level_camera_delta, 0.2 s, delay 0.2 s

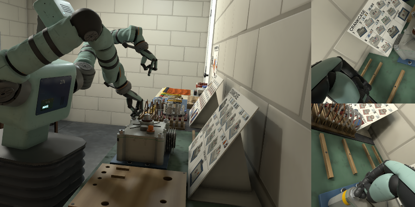R -74 261 1108, 0 100 1, 89 -1 45, 0, tips 13 56 92, 17 32 98, 4 38 99. L -24 100 1290, 0 100 0, -89 0 46, 0, tips 18 -37 67, 14 -40 105, 5 -37 62. Camera 1241, 1 18 98, 100 -6 0

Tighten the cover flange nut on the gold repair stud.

R498503497499500500514t499468513i501523507m499517507 L499499499500500500500t500500500i500499500m500500500
